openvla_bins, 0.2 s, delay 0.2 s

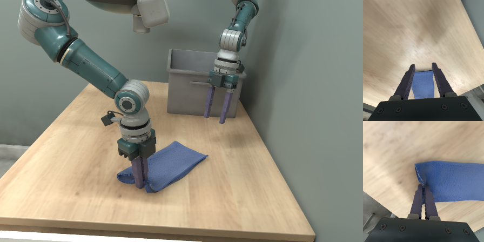R -97 147 703, 1 85 53, 61 -42 67, 6. L 102 -13 893, -17 94 30, 79 31 -52, 45. Camera 447, 9 -91 -41

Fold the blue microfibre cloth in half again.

130 119 125 128 128 128 1 128 128 128 128 128 128 144
